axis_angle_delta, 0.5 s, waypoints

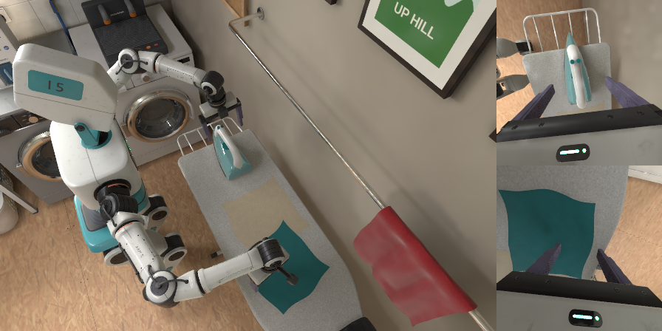R 387 -606 937, 0 0 -100, -98 -21 0, 91. L 508 -55 1063, 11 0 -99, 99 0 11, 128. Camera 195 -838 2069, 26 49 -83, 88 -47 0

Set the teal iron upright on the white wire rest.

right position: 0.0 0.0 0.0
left position: 0.2 -0.9 -6.2; rotation: 0.05 0.01 1.00 1.0
